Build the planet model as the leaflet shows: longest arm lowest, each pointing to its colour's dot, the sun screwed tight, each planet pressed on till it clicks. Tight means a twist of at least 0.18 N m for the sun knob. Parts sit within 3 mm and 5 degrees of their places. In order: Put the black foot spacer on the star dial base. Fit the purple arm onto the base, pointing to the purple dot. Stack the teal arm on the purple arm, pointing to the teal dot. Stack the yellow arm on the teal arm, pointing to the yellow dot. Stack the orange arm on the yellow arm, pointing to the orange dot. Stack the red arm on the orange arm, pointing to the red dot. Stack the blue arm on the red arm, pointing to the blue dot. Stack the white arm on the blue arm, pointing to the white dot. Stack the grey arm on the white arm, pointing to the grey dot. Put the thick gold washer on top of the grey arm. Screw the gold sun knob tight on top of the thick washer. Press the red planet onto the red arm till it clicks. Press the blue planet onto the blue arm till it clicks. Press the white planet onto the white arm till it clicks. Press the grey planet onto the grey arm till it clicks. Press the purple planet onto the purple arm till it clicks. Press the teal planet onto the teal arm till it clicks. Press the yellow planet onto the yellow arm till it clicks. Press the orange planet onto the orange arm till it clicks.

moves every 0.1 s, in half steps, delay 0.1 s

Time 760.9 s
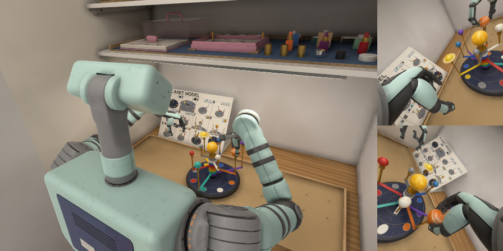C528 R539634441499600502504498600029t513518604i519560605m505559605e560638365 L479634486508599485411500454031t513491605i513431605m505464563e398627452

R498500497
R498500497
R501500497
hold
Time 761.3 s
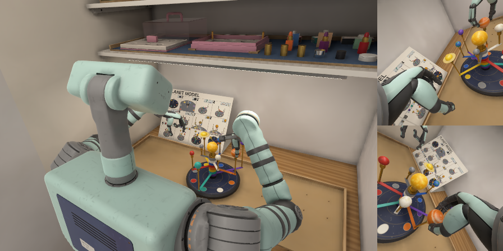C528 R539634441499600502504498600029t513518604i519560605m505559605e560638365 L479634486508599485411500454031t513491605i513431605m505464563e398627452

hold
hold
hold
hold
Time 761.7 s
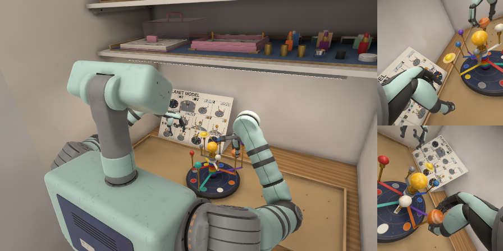C528 R539635441499600502504498600029t512518604i519560605m505559605e560638365 L479634486508599485411500454031t513491605i513431605m505464563e398627452

Rt502519496
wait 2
R498494497
hold
R501494497
R501494497
hold
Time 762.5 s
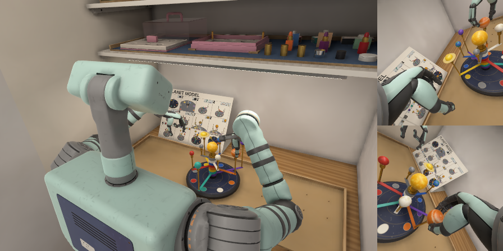C528 R539634441499600502504498600029t513518605i519560605m505559605e560638365 L479634486508599485411500454031t513491605i513431605m505464563e398627452

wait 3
R500498496
hold
R500498496
R500498496
hold
hold
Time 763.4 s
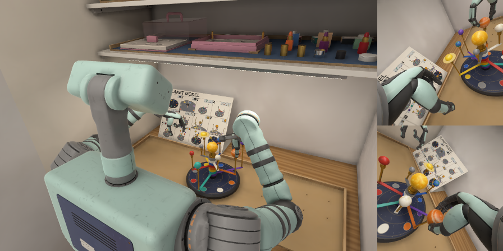C528 R539634441499600502504498600029t513518605i519560605m505559605e560638365 L479634486508599485411500454031t513491605i513431605m505464563e398627452

Rt502514497i500493499m500493498
Rt501505499i500498500m500498499
Rt500499500i500501500m500501500
Rt500499500m500501500
Rt500498500i499502500m500502500
Rt500498500i500502500m500502500
Rt500494500i500506500m500506500
Rt500489499i500511500m500511500
Rt500486499i500516500m500515500
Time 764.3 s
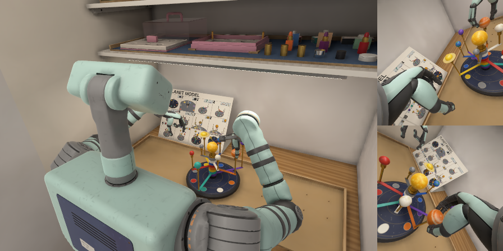C528 R539634441499600502504498600039t513513605i519565605m505564605e560638365 L479634486508599485411500454031t513491605i513431605m505464563e398627452

Rt500486500i500516500m500515500
Ri501509500
hold
hold
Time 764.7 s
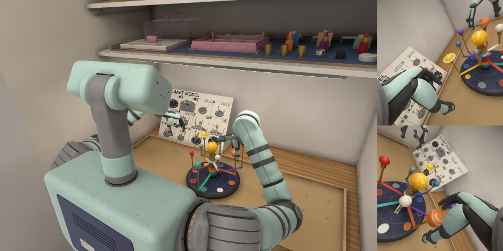C528 R539634441499600502504498600070t513498605i520582605m505580605e560638365 L479634486508599485411500454031t513491605i513431605m505464563e398627452

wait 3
R501494497
R501484497
R503472496
R510454490
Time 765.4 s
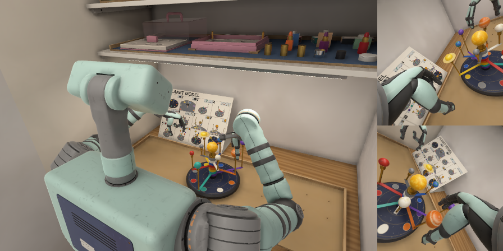C528 R539632441499600502504498600071t513497605i520581605m505581605e560637365 L479634486508599485411500454031t513491605i513431605m505464563e398627452

R521442479497504499500e524462507
R542460465497508499500e532474487
R563484453498512501500e537494463
R571500451498512501500e533506452
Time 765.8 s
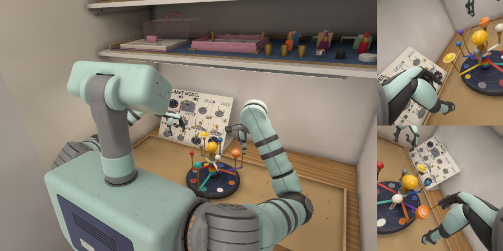C528 R546624436500600501508499600071t513497605i520581605m505581605e566631365 L479634486508599485411500454031t513491605i513431605m505464563e398627452

R572508453499514498500e526512451
R563512460499512498500
R549514468498510501500
R533510477500508500500
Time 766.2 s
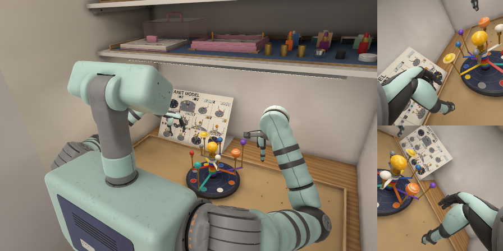C528 R561626427499600500518500598071t513497605i520581605m505581605e572633354 L479634486508599485411500454031t513491605i513431605m505464563e398627452

R520504487
R508502493499502498500
hold
hold
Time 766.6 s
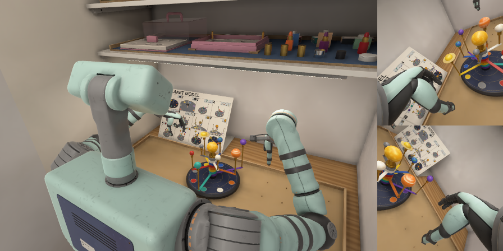C528 R565628425500600500521500598071t513497605i520581605m505581605e573635350 L479634486508599485411500454031t513491605i513431605m505464563e398627452

hold
hold
hold
hold
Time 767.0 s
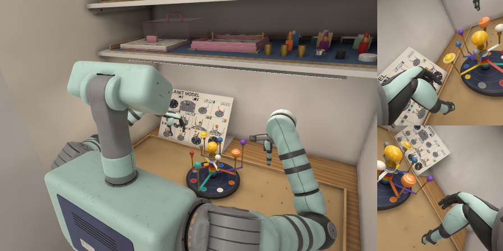C528 R565628425500600500521500598071t513497605i520581605m505581605e573634350 L479634486508599485411500454031t513491605i513431605m505464563e398627452

hold
hold
hold
hold
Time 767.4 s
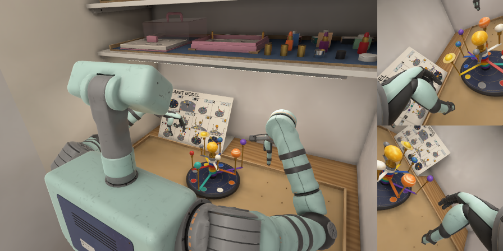C528 R565628425500600500521500598071t513497605i520581605m505581605e573634350 L479634486508599485411500454031t513491605i513431605m505464563e398627452

done
